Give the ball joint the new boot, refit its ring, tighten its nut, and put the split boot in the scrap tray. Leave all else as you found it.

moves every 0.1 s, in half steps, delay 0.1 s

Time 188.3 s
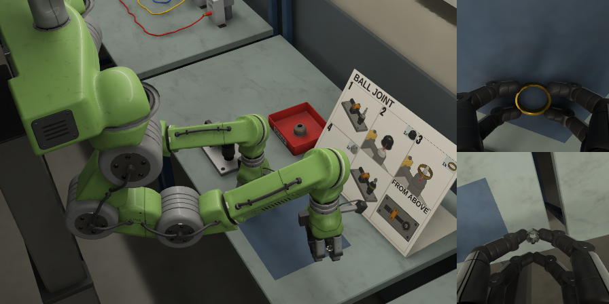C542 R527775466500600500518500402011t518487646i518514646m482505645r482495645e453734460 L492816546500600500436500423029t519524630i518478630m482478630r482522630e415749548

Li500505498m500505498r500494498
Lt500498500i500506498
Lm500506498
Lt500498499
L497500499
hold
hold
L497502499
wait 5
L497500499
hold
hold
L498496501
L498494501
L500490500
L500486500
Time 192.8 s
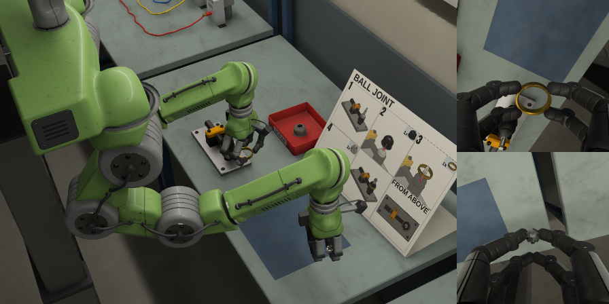C542 R527775466500600500518500402011t519487646i518514646m482505645r482495645e453734460 L485783560500600500436500423029t519524630i518478630m482478630r482522630e411737550

L478482543e493498504
L479484545e494500506
L480486546e496498505
L478490547e496498505
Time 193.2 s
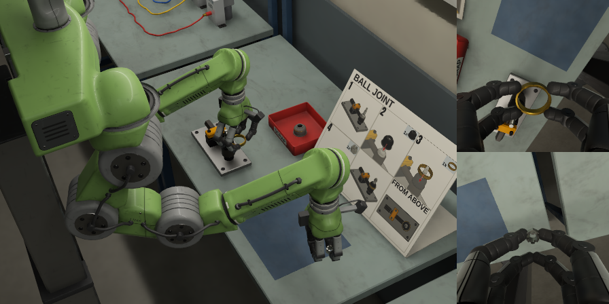C542 R527775466500600500518500402011t519487646i518514646m482505645r482495645e453734460 L482780568500600500436500423029t519524630i518478630m482478630r482522630e409736551

L478494547e494500506
L476496548e496502505
L475502547e497506507
L477510546
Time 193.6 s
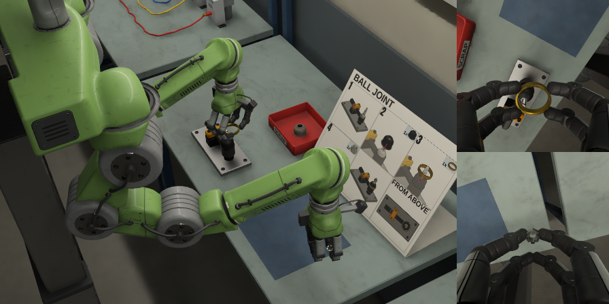C542 R527775466500600500518500402011t519487646i518514646m482505645r482495645e453734460 L477779580500600500436500423029t519524630i518478630m482478630r482522630e408737553

L480518539
L484524531
L489530516
L496532505
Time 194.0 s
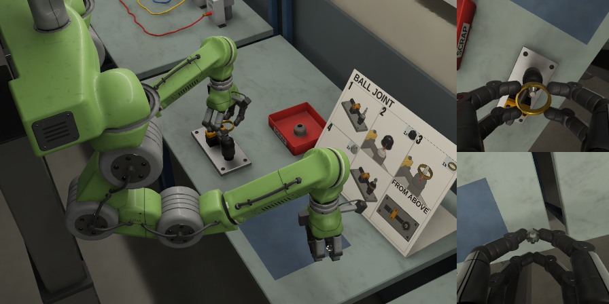C542 R527775466500600500518500402011t519487646i518514646m482505645r482495645e453734460 L474784586500600500436500423029t519524630i518478630m482478630r482522630e407739553

L500532500
L500530500502502499500
L497524499
L497520499
